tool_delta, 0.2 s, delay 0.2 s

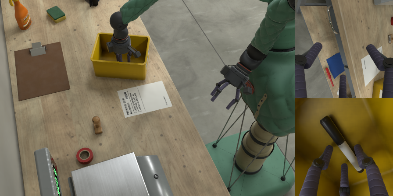R -118 1122 1030, 0 100 0, -13 0 -99, 46. L 277 1057 760, -56 70 -44, -56 -71 -43, 87. Camera 1149, 0 81 59, 100 0 0

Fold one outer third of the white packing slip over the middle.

R503502396500500502500 L499500500501500500500
